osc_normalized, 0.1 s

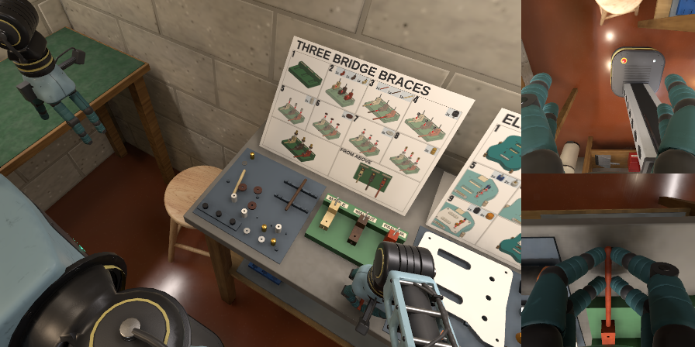R 370 -443 873, 8 0 -100, 1 100 0, 2, tips 19 -9 131, 19 9 131, -19 9 131, -19 -9 131. L 318 249 1047, 0 0 -100, 0 -100 0, 112, tips 19 66 131, 19 -66 131, -19 -66 131, -19 66 131. Base. Camera 93 -344 1553, 51 29 -81, 52 -86 2

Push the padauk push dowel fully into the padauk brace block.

[0.013, -0.004, 0.012, 0.002, 0.028, -0.008, 1.00, 0.000, 0.000, 0.000, 0.000, 0.000, 0.000, 0.000, 0.000, 0.000, 0.000, 0.000, 0.000, 0.000, 0.000, 0.000, 0.000, 0.000, 0.000, -1.00, 0.000, 0.000, 0.000, 0.000, 0.000, 0.000, 0.000, 0.000, 0.000, 0.000, 0.000, 0.000, 0.000, 0.000, 0.000]
